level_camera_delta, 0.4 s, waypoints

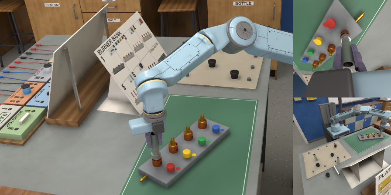R -49 748 972, 0 100 0, -98 0 -21, 21. Base. Camera 860, -6 52 85, 99 11 0

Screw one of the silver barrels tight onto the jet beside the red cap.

R500500498500531500491 B500500500
